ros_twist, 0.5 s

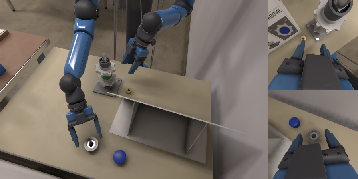R 708 -167 59, 69 33 -64, 43 -90 1, 81. L 384 -36 132, 23 -37 -90, -84 -54 0, 56. Base. Camera 886 -16 689, -56 2 -83, -5 100 6

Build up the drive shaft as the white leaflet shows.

right_twist: {linear: {x: 0.018, y: 0.012, z: -0.065}, angular: {x: 0.02, y: 0.01, z: -0.02}}
right_gripper: {position: 0.068}
left_twist: {linear: {x: 0.000, y: 0.000, z: 0.000}, angular: {x: 0.00, y: 0.00, z: 0.00}}
left_gripper: {position: 0.056}
cmd_vel: {linear: {x: 0.000, y: 0.000}, angular: {z: 0.000}}
